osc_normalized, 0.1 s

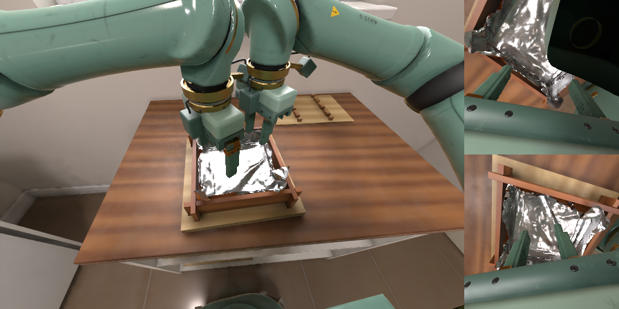R 503 -116 128, 0 0 -100, -90 -44 0, 40. L 456 -17 129, 0 0 -100, -90 -44 0, 95. Base. Head -10 50. Camera 246 -13 374, 63 -11 -77, -17 -99 0

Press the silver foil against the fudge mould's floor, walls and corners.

[-0.054, 0.001, -0.027, -0.001, -0.008, -0.111, 0.27, 0.020, 0.000, -0.028, -0.002, -0.012, -0.111, -0.72, 0.000, 0.000, 0.000, 0.000, 0.000]
